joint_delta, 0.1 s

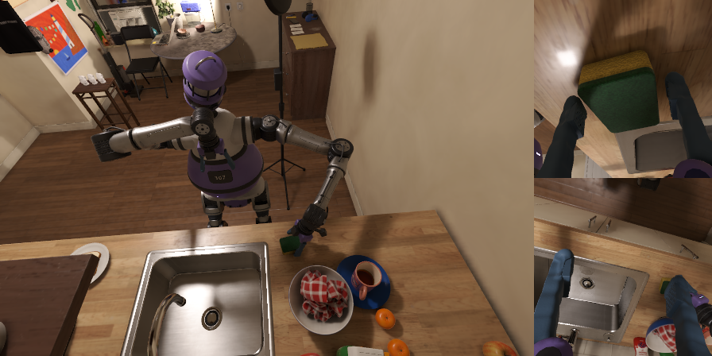R joints 126 5 -81 94 -53 98 -85, 305 47 335, 0 0 -100, 0 100 0, 100. L joints 76 64 -83 98 99 -72 -51, 495 321 27, 5 -34 -94, 99 16 0, 88. Torso joints 262. Camera 925 241 1004, -63 -1 -78, 6 100 -6

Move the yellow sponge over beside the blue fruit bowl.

R500500500500500500500500 L492496498499494510501500
